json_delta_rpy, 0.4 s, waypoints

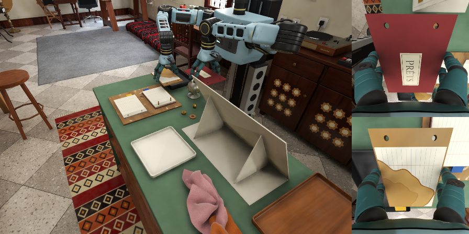R 439 -99 73, 2 0 -100, 100 4 2, 112, tips 19 -66 131, 19 67 131, -19 67 130, -19 -66 131. L 354 164 173, 0 0 -100, 100 4 0, 112, tips 19 70 128, 19 -69 129, -19 -69 130, -19 71 128. Base. Camera 890 887 621, -36 -70 -62, -89 46 0

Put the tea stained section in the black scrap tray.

{"right": {"position": {"x": -79.0, "y": -34.8, "z": -14.2}, "rotation": {"roll": -0.3, "pitch": 0.8, "yaw": 0.0}, "grip": 0.91, "thumb": {"thumb_x": 0.0, "thumb_y": 13.2, "thumb_z": 3.8}, "index": {"index_x": 0.0, "index_y": -18.4, "index_z": 4.7}, "middle": {"middle_x": 0.0, "middle_y": -20.1, "middle_z": 5.2}, "ring": {"ring_x": 0.0, "ring_y": 18.8, "ring_z": 5.0}}, "left": {"position": {"x": -0.4, "y": -0.6, "z": 0.6}, "rotation": {"roll": 0.1, "pitch": 0.0, "yaw": 0.0}, "grip": 0.97, "thumb": {"thumb_x": 0.2, "thumb_y": -9.7, "thumb_z": 3.7}, "index": {"index_x": -1.0, "index_y": 15.4, "index_z": 5.1}, "middle": {"middle_x": -1.0, "middle_y": 14.3, "middle_z": 4.9}, "ring": {"ring_x": -1.0, "ring_y": -13.8, "ring_z": 4.9}}}
